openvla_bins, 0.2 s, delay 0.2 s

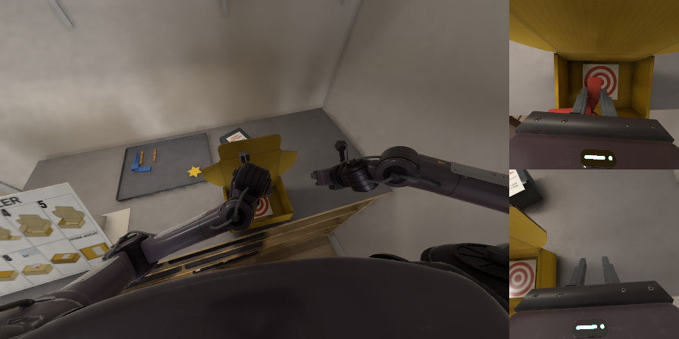R 237 20 630, -14 2 99, 97 -19 14, 30. L -14 89 571, -5 32 95, 99 -14 10, 23. Base. Head -9 54. Camera 1441, 0 -58 -82

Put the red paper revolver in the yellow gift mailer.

128 128 128 128 128 128 69 133 127 129 128 128 128 40 128 128 128 128 128
